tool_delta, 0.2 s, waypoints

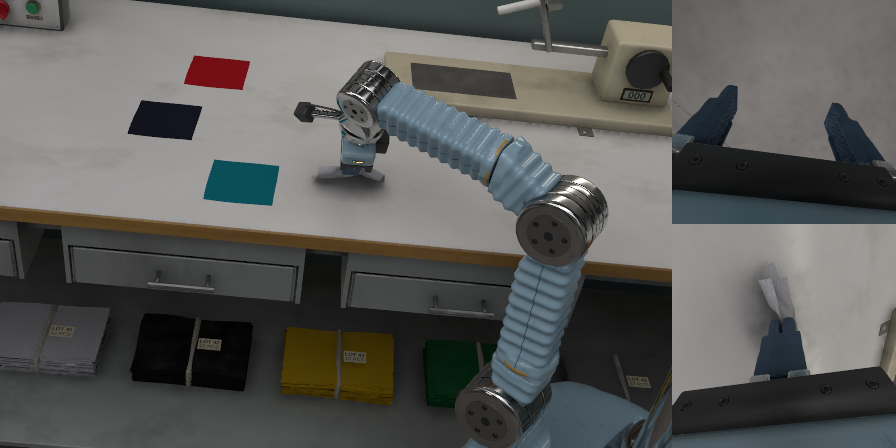R 119 874 1236, 0 89 46, 0 -46 89, 2. L 393 812 394, 0 100 0, 69 0 -72, 94. Camera 1768, 7 63 78, 99 -11 0

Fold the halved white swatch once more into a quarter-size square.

R501478500531500500501 L501500500500500500500
